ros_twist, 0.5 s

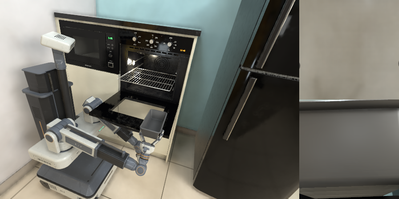R 627 -25 829, 0 60 80, 100 0 0, 116, tips 0 -66 146, 12 69 148, -12 65 148. L 542 170 205, 23 0 -97, 0 -100 0, 126, tips 0 75 145, 12 -74 147, -12 -74 147. Camera 768 -725 1422, -22 85 -47, 95 30 11

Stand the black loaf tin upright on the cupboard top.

right_twist: {linear: {x: -0.002, y: 0.015, z: -0.023}, angular: {x: -0.04, y: 0.00, z: 0.00}}
right_gripper: {position: 0.117}
right_thumb: {thumb_x: 0.000, thumb_y: -0.005, thumb_z: 0.000}
right_index: {index_x: 0.000, index_y: 0.000, index_z: 0.000}
right_middle: {middle_x: 0.000, middle_y: 0.004, middle_z: 0.000}
left_twist: {linear: {x: 0.000, y: 0.000, z: 0.000}, angular: {x: 0.00, y: 0.00, z: 0.00}}
left_gripper: {position: 0.126}
left_thumb: {thumb_x: 0.000, thumb_y: 0.000, thumb_z: 0.000}
left_index: {index_x: 0.000, index_y: 0.000, index_z: 0.000}
left_middle: {middle_x: 0.000, middle_y: 0.000, middle_z: 0.000}
